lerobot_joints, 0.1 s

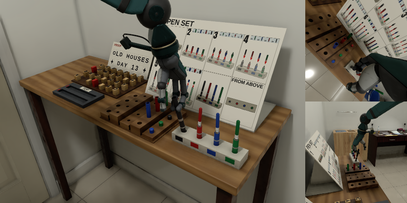R joints 19 40 83 42 -45, 614 -202 924, -34 -33 -88, 84 31 -44, 40, tips 15 19 125, 24 74 125, 6 75 125. Torso joints 605. Camera 322 -692 1257, 39 78 -48, 88 -48 -7
{"j1.pos": 18.7, "j2.pos": 40.1, "j3.pos": 83.1, "j4.pos": 42.0, "j5.pos": -44.8, "grip.pos": 42, "thumb_x.pos": 15.2, "thumb_y.pos": 19.3, "thumb_z.pos": 124.6, "index_x.pos": 24.3, "index_y.pos": 74.5, "index_z.pos": 125.1, "middle_x.pos": 6.2, "middle_y.pos": 74.6, "middle_z.pos": 124.9, "t1.pos": 605.0}

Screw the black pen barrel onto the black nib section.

{"j1.pos": 18.9, "j2.pos": 40.2, "j3.pos": 83.5, "j4.pos": 42.2, "j5.pos": -45.0, "grip.pos": 39, "thumb_x.pos": 15.3, "thumb_y.pos": 19.4, "thumb_z.pos": 124.6, "index_x.pos": 15.4, "index_y.pos": 60.9, "index_z.pos": 121.7, "middle_x.pos": 17.2, "middle_y.pos": 81.2, "middle_z.pos": 126.7, "t1.pos": 604.8}
